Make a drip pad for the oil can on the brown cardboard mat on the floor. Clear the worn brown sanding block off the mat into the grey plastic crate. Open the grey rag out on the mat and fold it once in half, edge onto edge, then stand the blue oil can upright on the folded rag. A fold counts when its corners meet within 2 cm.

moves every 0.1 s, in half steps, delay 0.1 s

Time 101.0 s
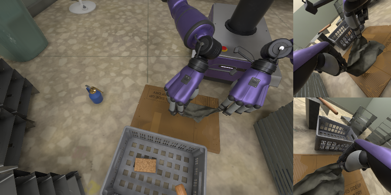C558 R547663335506599489426497433000t526572719i541588720m511591720r482576598l461573589e538579486 L608663337496599491558510581000t527432718i541412720m511413719r482425598l461427589e745551349

R440434524502486503500t503526490i497489495m499487493 L443434500493508499500e451482482
R441432521502486503500t503528489i497489495m499485492 L442432495493506499500e452480483
R443432516503486505500 L443432493495508498500e454476482
R444430511503484505500m499485493 L445428483493508499500e456472479
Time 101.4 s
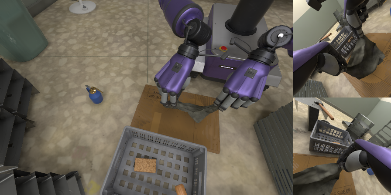C558 R534649340504599490433495426000t526573718i541586718m511591720r482576598l461573589e522572493 L595649336496599486562514577000t527432718i541412720m511413719r482425598l461427589e735547345

R450428500503486505500 L448428476494508501500e461468476
R451428491502486503500 L453430469494508501500e468466475
R455426481502486503500 L456428463494508501500e470464475
R456426479502486503500 L458430462494508501500e472464474
